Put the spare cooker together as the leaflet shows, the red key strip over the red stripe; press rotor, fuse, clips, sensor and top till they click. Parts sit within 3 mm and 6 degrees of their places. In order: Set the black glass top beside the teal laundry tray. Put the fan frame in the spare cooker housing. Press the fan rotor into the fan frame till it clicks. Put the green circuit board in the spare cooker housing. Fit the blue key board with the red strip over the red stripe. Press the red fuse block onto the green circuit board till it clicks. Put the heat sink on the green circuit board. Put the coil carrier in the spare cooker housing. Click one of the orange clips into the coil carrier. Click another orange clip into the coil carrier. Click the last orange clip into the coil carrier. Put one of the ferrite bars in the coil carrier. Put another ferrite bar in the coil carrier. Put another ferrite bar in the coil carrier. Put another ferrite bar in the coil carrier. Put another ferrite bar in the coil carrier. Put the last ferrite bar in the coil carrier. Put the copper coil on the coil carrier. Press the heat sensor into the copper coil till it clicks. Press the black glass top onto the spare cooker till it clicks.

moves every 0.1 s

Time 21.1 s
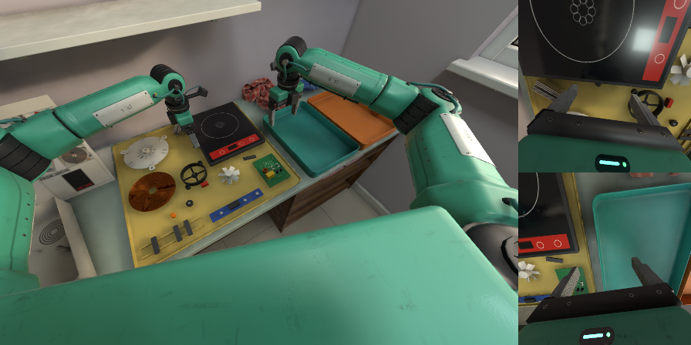C557 R522611384500600499585500552100e602569337 L435622370500600500549499413100e376566298

R477512519501542500500 L485511508500496501500
R476510519501541500500 L494510502
R476508519500541500500e467503510 L499505500501500500500
R476506520500541500500e468501508
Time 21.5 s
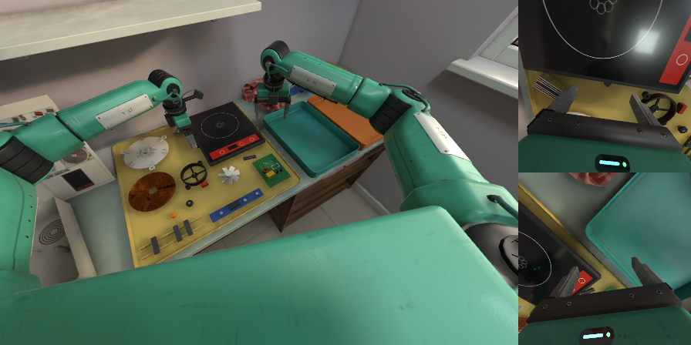C557 R513616391500600499600500500100e589572341 L431627373500600499552500415100e376568298

R476505520501541500500
R476506519501541500500
R476507520501541500500 L500499499
R476507520501539500500
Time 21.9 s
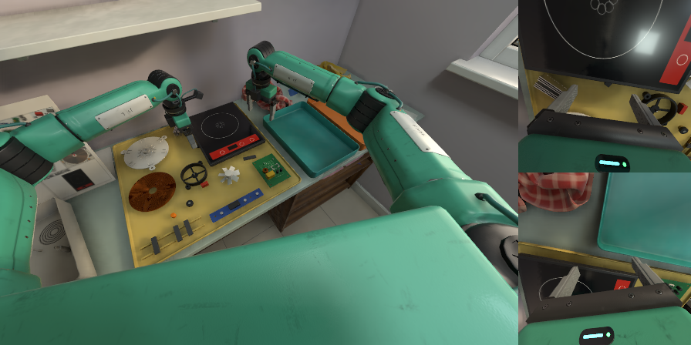C557 R502619401500600499581500441100e574573344 L431627373500600500552500415100e376568298

R476509519501529500500
R478512518501518500500
R487513511501509500500
R495511505
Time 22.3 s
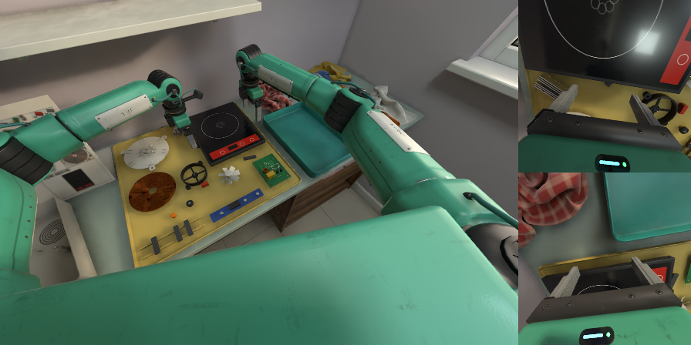C557 R493624409500600499552499415100e560573345 L431627373500600500552500415100e376568297

R500506501
hold
hold
hold
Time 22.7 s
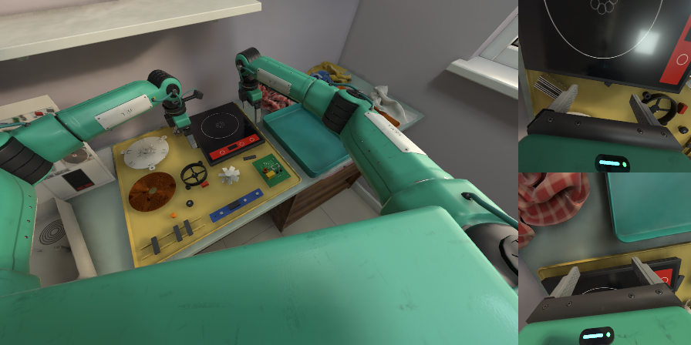C557 R492626410500600500552500414100e560574345 L431627373500600500552500415100e376568297

R500499499
hold
L501498498
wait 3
R500502498 L501502500
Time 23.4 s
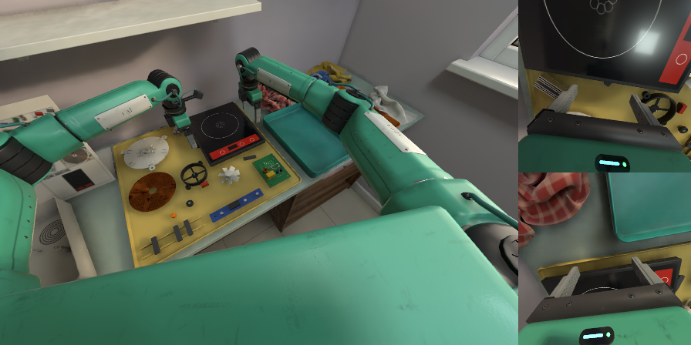C557 R492626410500600500552500414100e559574345 L431626372500600500552500415100e376568297

R500506498 L502506500
R499510498 L502510499
R499511498 L502511499
R498510497500499500500 L502510500
